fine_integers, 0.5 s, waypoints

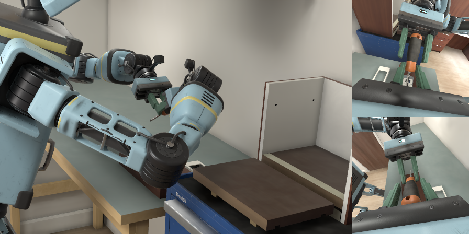R 444 -27 233, -16 82 -55, 98 19 0, 52. L 439 3 217, 17 -88 -45, -98 -19 0, 26. Base. Camera -88 -1563 728, 32 90 -31, 95 -32 5
44402,-2738,23285,-14413,-17506,-7747,5160,43879,302,21689,17154,-14094,10547,2629,0,0,0

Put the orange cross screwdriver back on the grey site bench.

44990,-5573,25219,-14389,-17497,-7724,5160,43860,311,21767,17021,-14190,10554,0,29,1,-2
